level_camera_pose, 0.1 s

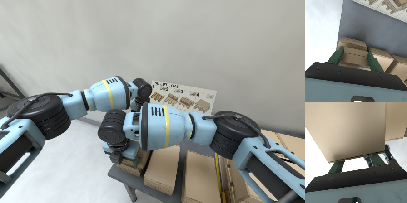R -103 443 197, 1 100 -1, 96 -1 -27, 70. L -46 440 402, 0 100 2, 96 1 -27, 70. Base. Camera 613, 0 60 80, 100 0 0
R474611299501600499596499473070 L488610351500600502596501473070 B500500500

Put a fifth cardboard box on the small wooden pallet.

R484602298501600501598499482070 L493602345500600501598501480070
